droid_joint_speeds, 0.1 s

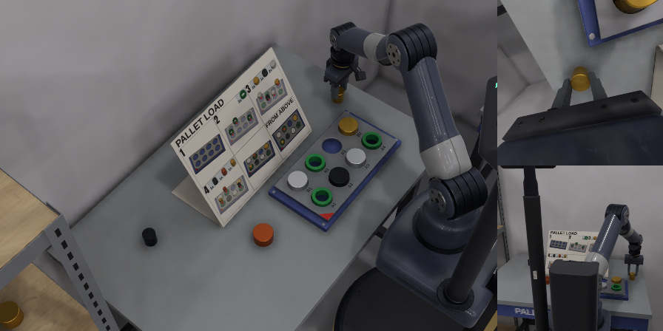R joints 25 52 69 0 60 -24, 553 -227 43, 0 0 -100, 1 100 0, 35. Torso joints 520. Base. Camera -164 996 1616, 39 -43 -81, -77 -63 -4

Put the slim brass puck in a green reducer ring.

[0.00, -0.05, 0.00, 0.00, 0.05, 0.00, 0.84, 0.001, 0.000, 0.000, 0.00]
